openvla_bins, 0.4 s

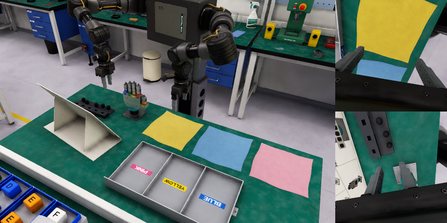R -343 -155 1456, -1 81 59, 47 -52 71, 34. L 62 -43 1317, -2 81 59, 47 -52 72, 110. Base. Camera 924, 1 -81 -59

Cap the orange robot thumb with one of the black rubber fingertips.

118 173 166 127 127 129 77 128 128 128 128 128 128 255 128 128 128
